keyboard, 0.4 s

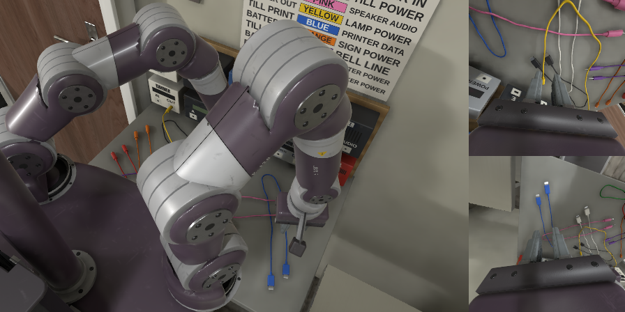R 167 686 363, 1 99 14, -100 0 6, 24. L 25 797 627, 1 97 23, -100 0 2, 22. Base. Camera 896, 5 78 63, 100 -6 0

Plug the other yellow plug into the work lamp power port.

R> w1 L> d1 f34 w75 i7
